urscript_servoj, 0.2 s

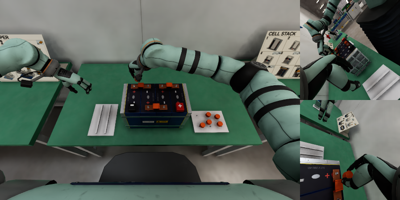R joints 73 27 -65 93 75 -75 57, 487 65 274, -1 -1 -100, 71 71 -1, 11, tips 13 23 104, 13 55 105, 5 38 52. L joints 54 85 -60 104 145 -72 -50, 405 295 281, 0 0 -100, -1 100 0, 38, tips 13 -14 104, 18 -65 105, 3 -65 105. Torso joints 326. Base. Head 0 54. Camera 91 2 702, 54 0 -84, 0 -100 0
servoj([1.2749, 0.4768, -1.1356, 1.6233, 1.3118, -1.3083, 0.9879]) # right
rq_move(221) # right
set_thumb([0.013, 0.023, 0.104]) # right
set_index([0.013, 0.055, 0.105]) # right
set_middle([0.005, 0.038, 0.052]) # right
servoj([0.9464, 1.4795, -1.0475, 1.8221, 2.5252, -1.2502, -0.8711]) # left
rq_move(135) # left
set_thumb([0.013, -0.014, 0.104]) # left
set_index([0.018, -0.065, 0.105]) # left
set_middle([0.003, -0.065, 0.105]) # left
set_torso([0.326])
set_base([0.000, 0.000, 0.0000])
set_head([-0.0009, 0.9500])

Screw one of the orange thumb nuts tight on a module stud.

servoj([1.2587, 0.4106, -1.1524, 1.5480, 1.2504, -1.2640, 0.9695]) # right
rq_move(255) # right
set_thumb([0.015, 0.038, 0.099]) # right
set_index([0.015, 0.041, 0.100]) # right
servoj([0.9476, 1.4789, -1.0476, 1.8246, 2.5235, -1.2488, -0.8682]) # left
set_middle([0.003, -0.064, 0.105]) # left
set_base([0.000, 0.000, -0.0004])
